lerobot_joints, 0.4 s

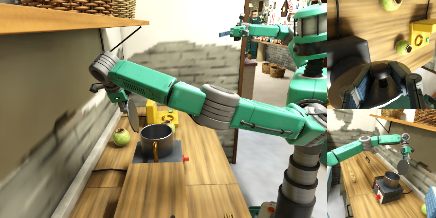R joints 148 46 58 100 27 -51 103, 413 -101 1403, -9 99 -7, 100 9 -1, 116. L joints 125 52 64 46 136 93 36, 605 528 1190, 27 -51 -82, 55 -62 56, 23. Torso joints 289. Base. Camera 43 1036 1476, 56 -74 -38, -81 -58 -6
{"right_j1.pos": 147.7, "right_j2.pos": 46.3, "right_j3.pos": 57.8, "right_j4.pos": 100.4, "right_j5.pos": 27.3, "right_j6.pos": -51.1, "right_j7.pos": 102.7, "right_grip.pos": 100, "left_j1.pos": 124.7, "left_j2.pos": 52.0, "left_j3.pos": 64.1, "left_j4.pos": 45.9, "left_j5.pos": 136.2, "left_j6.pos": 92.6, "left_j7.pos": 36.0, "left_grip.pos": 20, "t1.pos": 289.1, "forward.pos": 0.0, "left.pos": 0.0, "turn_left.pos": 0.0}

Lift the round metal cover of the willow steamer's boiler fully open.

{"right_j1.pos": 147.6, "right_j2.pos": 46.3, "right_j3.pos": 57.8, "right_j4.pos": 100.4, "right_j5.pos": 27.3, "right_j6.pos": -51.1, "right_j7.pos": 102.6, "right_grip.pos": 100, "left_j1.pos": 124.7, "left_j2.pos": 51.3, "left_j3.pos": 64.2, "left_j4.pos": 43.7, "left_j5.pos": 136.2, "left_j6.pos": 93.2, "left_j7.pos": 35.2, "left_grip.pos": 40, "t1.pos": 289.3, "forward.pos": 0.1, "left.pos": -0.2, "turn_left.pos": 0.0}
